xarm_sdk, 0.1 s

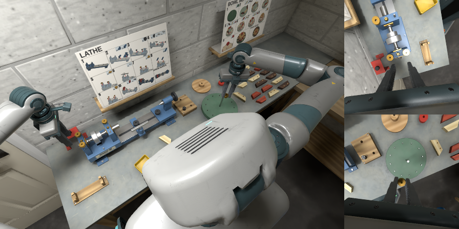R 405 -527 209, 0 -1 -100, -55 -84 1, 23. L 587 242 240, 0 0 -100, -99 16 0, 39. Base. Camera 49 83 926, 47 -34 -82, -57 -82 1
right.set_servo_cartesian([404.8, -526.7, 209.5, 179.6, -0.2, -33.3])
right.set_gripper_position(156)
left.set_servo_cartesian([586.5, 242.5, 240.2, 179.9, -0.1, -99.4])
left.set_gripper_position(256)
base.move(0.0, 0.0, 0.0)

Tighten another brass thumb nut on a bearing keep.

right.set_servo_cartesian([425.0, -467.5, 219.2, 180.0, 0.1, -28.3])
right.set_gripper_position(2)
left.set_servo_cartesian([592.1, 247.9, 240.4, 179.9, 0.0, -88.9])
